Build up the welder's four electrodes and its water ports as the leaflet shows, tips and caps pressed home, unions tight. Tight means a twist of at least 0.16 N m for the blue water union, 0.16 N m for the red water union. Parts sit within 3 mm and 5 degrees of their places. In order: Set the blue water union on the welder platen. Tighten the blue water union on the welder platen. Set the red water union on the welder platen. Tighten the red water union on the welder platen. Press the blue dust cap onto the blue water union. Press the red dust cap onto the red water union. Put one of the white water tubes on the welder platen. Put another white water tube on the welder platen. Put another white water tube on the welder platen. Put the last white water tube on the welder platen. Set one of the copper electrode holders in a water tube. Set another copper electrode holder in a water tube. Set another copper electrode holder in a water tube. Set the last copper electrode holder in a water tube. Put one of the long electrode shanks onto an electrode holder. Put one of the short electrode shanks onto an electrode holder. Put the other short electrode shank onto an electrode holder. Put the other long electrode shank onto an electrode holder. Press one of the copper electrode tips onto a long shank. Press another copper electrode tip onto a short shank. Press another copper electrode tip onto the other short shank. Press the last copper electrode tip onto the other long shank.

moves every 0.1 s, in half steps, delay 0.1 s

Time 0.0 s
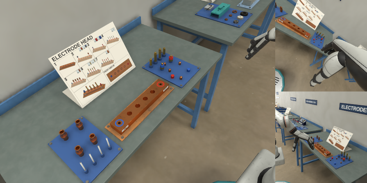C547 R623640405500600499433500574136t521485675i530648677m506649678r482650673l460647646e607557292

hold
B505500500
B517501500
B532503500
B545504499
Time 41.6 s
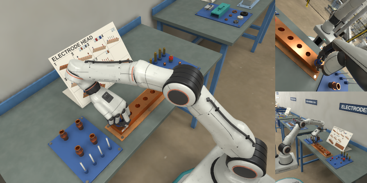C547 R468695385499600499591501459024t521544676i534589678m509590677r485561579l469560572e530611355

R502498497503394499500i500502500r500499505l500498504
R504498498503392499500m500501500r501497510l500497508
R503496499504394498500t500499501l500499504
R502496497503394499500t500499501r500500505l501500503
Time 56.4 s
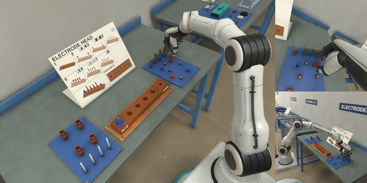C547 R541690500500600500467500595032t521540677i534593678m509593678r486557594l470555584e577598372

hold
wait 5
R504514498
R504530498
R504538498
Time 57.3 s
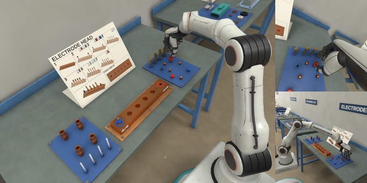C547 R541691500500600500467500595032t521540677i534593678m509593678r486557594l470555584e577598372

R501534498
R501526498
R501514498
R501504498
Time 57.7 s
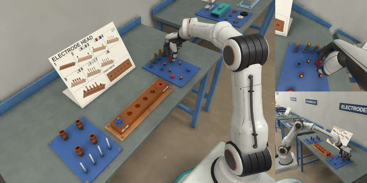C547 R541699500500600500467500595032t521540677i534593678m509593678r486557594l470555584e577600374

hold
hold
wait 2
Rt500506500i500495500m500495500
R499498497500498500500
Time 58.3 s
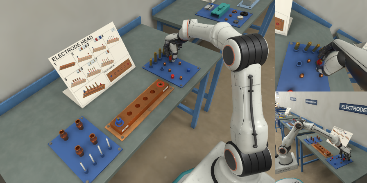C547 R541699500500600500467500595032t521540677i534593678m509593678r486557594l470555584e577600375

R499498497500496500500t500506500i500494500m500495500
Rt500505500i500494500m500495500
R504496498500496500500t500505500i500494500m500495500
Rt500500499i500497500m500499500
